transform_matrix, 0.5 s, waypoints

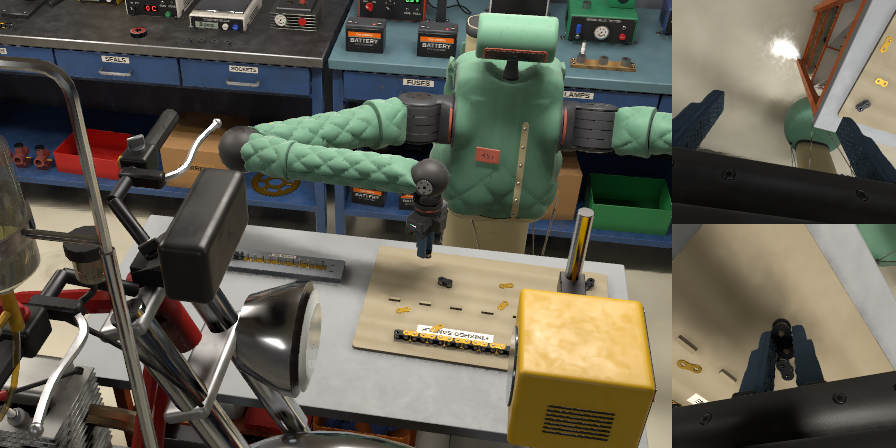R 561 -197 71, 0 0 -100, -86 51 0, 17. L 647 428 279, 0 0 -100, 0 -100 0, 110. Base. Camera 2142 -199 1342, -79 -11 -60, -12 99 -1
right matrix: -0.514 -0.858 0.004 0.561 -0.858 0.514 0.000 -0.197 -0.002 -0.003 -1.000 0.071; gripper: 0.017
left matrix: 1.000 0.000 -0.002 0.647 0.000 -1.000 -0.003 0.428 -0.002 0.003 -1.000 0.279; gripper: 0.110
base: 0.000 0.000 0.000

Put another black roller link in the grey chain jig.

right matrix: -0.314 -0.949 -0.001 0.568 -0.949 0.314 0.005 -0.392 -0.004 0.003 -1.000 0.079; gripper: 0.000
left matrix: 1.000 0.000 -0.002 0.646 0.000 -1.000 -0.002 0.426 -0.002 0.002 -1.000 0.279
base: 0.000 0.000 0.001
